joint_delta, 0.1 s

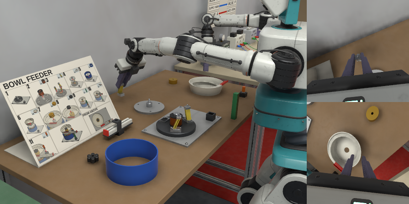R joints 98 67 -100 77 -72 91 -10, 465 -426 90, -9 24 -97, 33 -91 -26, 30. L joints 96 -3 -118 35 -69 45 10, 747 -7 99, 51 -25 -82, -44 -90 0, 21. Torso joints 326. Base. Camera -3 1279 640, 38 -84 -39, -91 -42 0

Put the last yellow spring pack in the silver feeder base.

R501501500502500500502500 L514534501560496487494479 B500500500
